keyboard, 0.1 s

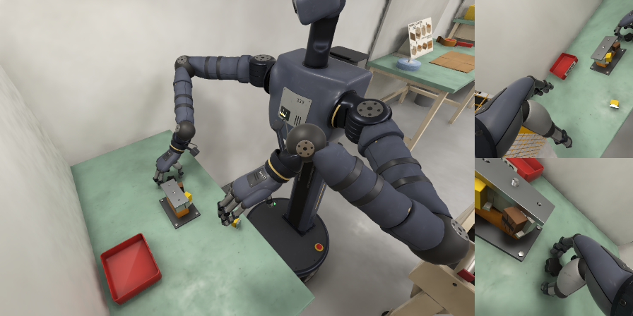R -278 718 654, 0 100 0, -81 0 -58, 59, tips 14 10 124, 24 84 125, 6 84 125, -10 41 65, -22 40 58. L 18 474 340, 0 100 0, 98 0 19, 96, tips 15 12 123, 21 -106 124, 4 -106 125, -13 -107 122, -28 -104 102. Base. Camera 737, -1 68 74, 100 1 0

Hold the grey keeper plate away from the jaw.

R> x1
